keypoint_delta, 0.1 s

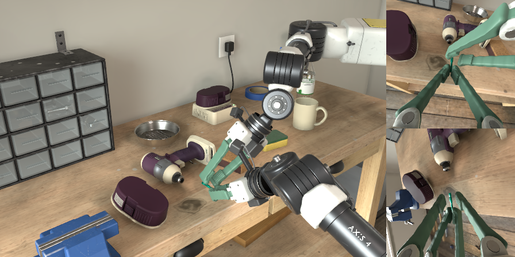R 37 557 890, -64 77 -7, 63 57 52, 25. L 51 578 853, -52 57 63, 77 0 64, 2. Camera 623, -1 43 90, 100 1 0

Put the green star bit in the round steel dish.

R493510498500500500500500500 L500500500497499497504499503
